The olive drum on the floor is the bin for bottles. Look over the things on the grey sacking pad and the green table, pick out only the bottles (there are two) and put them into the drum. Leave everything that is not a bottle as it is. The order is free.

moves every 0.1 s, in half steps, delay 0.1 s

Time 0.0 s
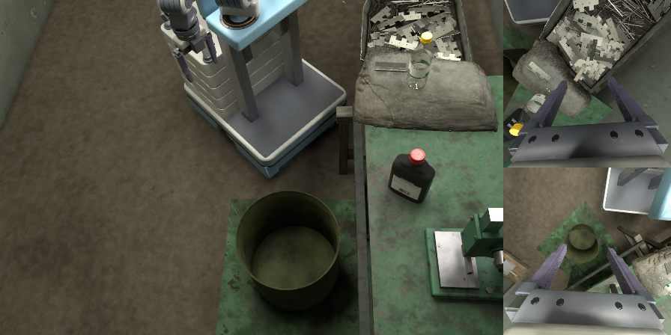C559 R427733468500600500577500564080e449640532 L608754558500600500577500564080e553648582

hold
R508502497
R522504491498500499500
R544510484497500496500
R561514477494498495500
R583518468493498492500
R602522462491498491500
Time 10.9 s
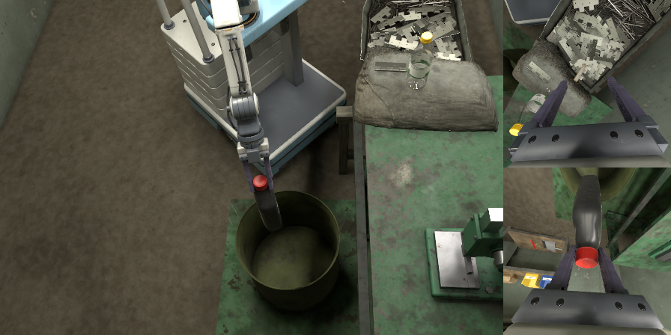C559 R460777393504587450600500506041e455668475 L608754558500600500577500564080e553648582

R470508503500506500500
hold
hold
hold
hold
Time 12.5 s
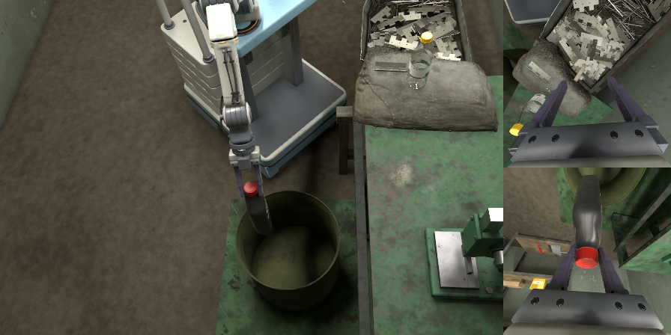C559 R453788393501587450600500502041e452678474 L608754558500600500577500564080e549655584

R499548502e499548502 Le480542508
R499550502e499550502 Le482544509
R500552500e500552500 Le483546507
R500554500e500554500 Le483546507
R500556500e501556498 Le486548506
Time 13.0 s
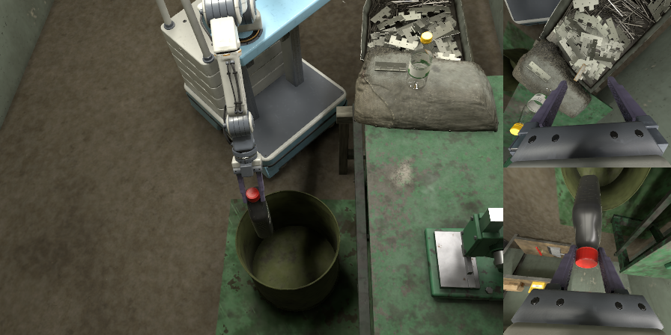C559 R453797394501587450600500502041e452686474 L608754558500600500577500564080e546662585

R500558500e501556498 Le486548506
R500558500e501556498 Le488548505
R500558500e499556497 Le488548505
R500558500e501556498 Le489550504
R500556500e500556500 Le491552504
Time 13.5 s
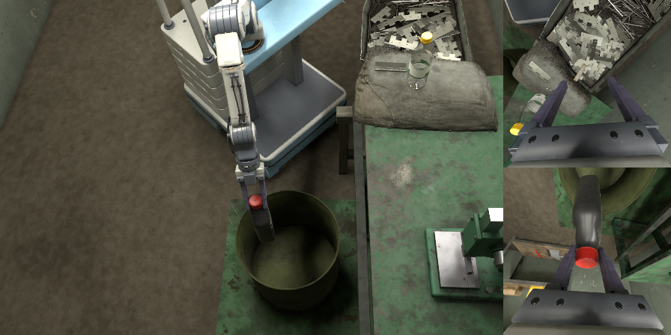C559 R453810394501587450600500502041e452698474 L608754558500600500577500564080e543672587

R500556500e500554500 Le492554503
R500552500e499554502 Le495554502
R500550500e501552503 Le495554502
R500546500e500550504 Le497554501
R500544500e499548506 Le497554501
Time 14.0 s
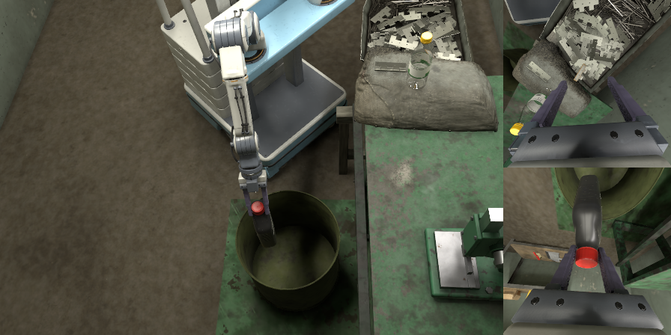C559 R453821394501587450600500502041e452710474 L608754558500600500577500564080e541683587

R500540500e500542504 Le500548500
R500536500e501538503 L500502500e500542500
R500530500e499532502 Le503534499
R500526500e500526500 Le503528499
R500522500e500522500 Le503522499
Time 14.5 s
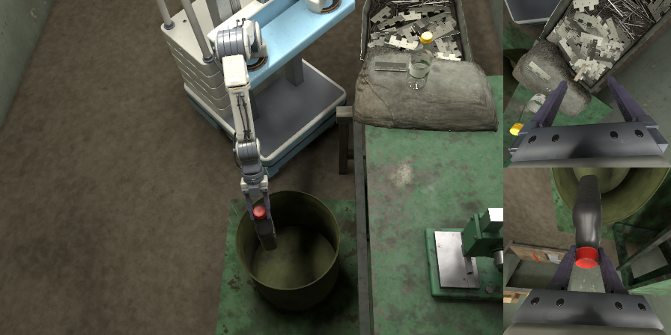C559 R453829393501587450600500502041e452719474 L608754558500600500577500564080e541693587

R500518500e500516500
Re500512500
R499506502
hold
hold
